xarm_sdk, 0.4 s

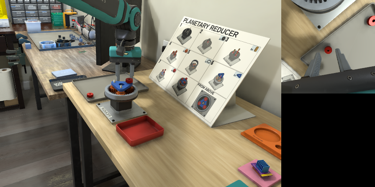R 550 389 53, 0 0 -100, -95 31 0, 38. Camera 255 -378 394, 39 81 -43, 91 -41 5
arm.set_servo_cartesian([550.4, 389.1, 53.4, -180.0, 0.0, -108.1])
arm.set_gripper_position(291)

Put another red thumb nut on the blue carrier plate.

arm.set_servo_cartesian([550.1, 389.2, 48.3, -180.0, 0.1, -108.1])
